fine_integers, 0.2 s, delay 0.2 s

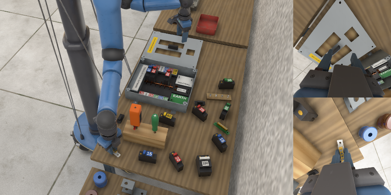R 61 -534 35, 0 0 -100, -66 -75 0, 15. L 435 117 123, 0 0 -100, 29 -96 0, 60. Base. Camera 189 -1118 1102, 2 63 -78, 100 -4 0
6109,-53399,3466,29346,-11090,6,1499,43532,11665,12340,31077,4601,13,6014,0,0,0

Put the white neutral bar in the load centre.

7244,-54305,11794,29365,-11085,4,13,43525,11718,12359,31072,4600,12,6014,11,6,0
